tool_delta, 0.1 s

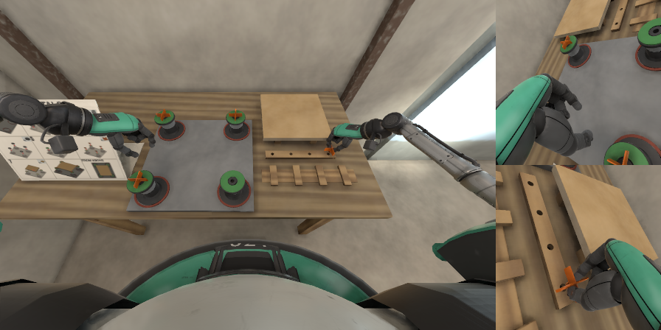R 347 539 415, 0 100 0, -71 0 71, 1, tips 15 36 125, 16 59 125, 7 44 67, -10 42 60, -21 41 54. L -304 382 291, 0 100 0, -70 0 -71, 21, tips 15 -22 124, 15 -72 125, 6 -43 74, -10 -40 66, -21 -39 60. Base. Head 0 55. Camera 577, 0 85 52, 100 0 0

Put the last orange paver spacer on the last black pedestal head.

R500499474500500500499t501507498i501495499m500500500r500499501l500500500 L500500500500500500501t500500500i500500501m500500500r500500500l500500500 B500500500
